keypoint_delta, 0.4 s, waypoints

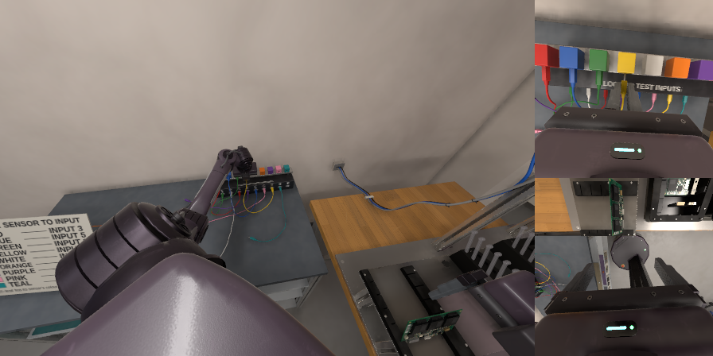R 298 345 13, 0 100 0, 24 0 -97, 110. L -111 653 648, -6 93 36, 99 0 16, 11. Base. Head 42 45. Camera 1593, 0 71 70, 100 0 0

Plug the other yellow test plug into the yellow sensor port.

R500500500501500501501500501 L500501503490499500511499503 B500500500 E498500
